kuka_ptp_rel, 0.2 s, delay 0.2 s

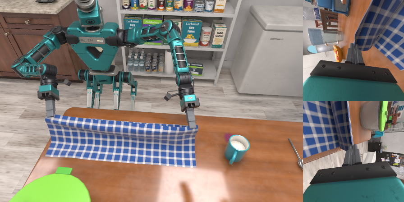R joints 75 24 -66 94 35 -69 141, 630 -36 132, 81 25 -54, 52 13 84, 2. L joints -45 129 8 68 135 -6 87, 638 577 132, 84 19 -50, -50 -7 -86, 2. Torso joints 12. Camera 1163 449 761, -72 -6 -69, -9 100 1

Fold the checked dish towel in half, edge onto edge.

R: PTP_REL {A1 -2.60, A2 1.34, A3 -0.52, A4 4.25, A5 -2.68, A6 -0.99, A7 2.45}
R: GRIP(0.1)
L: PTP_REL {A1 1.35, A2 -4.50, A3 1.38, A4 2.36, A5 -2.11, A6 -1.43, A7 -3.40}
L: GRIP(0.0)
